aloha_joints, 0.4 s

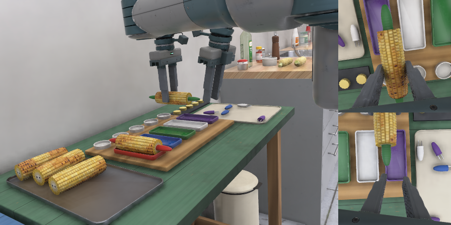R joints 94 49 -98 137 -107 87 -81, 492 -221 105, 26 -4 -97, -18 -98 0, 33. L joints 89 -16 -90 50 -91 90 -114, 646 -207 102, 0 0 -100, 0 100 0, 44. Torso joints 705. Base. Camera 23 654 321, 57 -78 -25, -82 -57 -10
[1.560, -0.282, -1.572, 0.865, -1.583, 1.564, -1.990, 0.35, 1.648, 0.854, -1.711, 2.389, -1.863, 1.516, -1.409, 0.26, 0.705, 0.000, 0.000, 0.000]

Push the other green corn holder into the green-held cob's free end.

[1.538, -0.101, -1.565, 1.198, -1.606, 1.565, -1.837, 0.27, 1.615, 0.932, -1.712, 2.348, -1.797, 1.676, -0.709, 0.27, 0.705, 0.000, 0.000, 0.000]
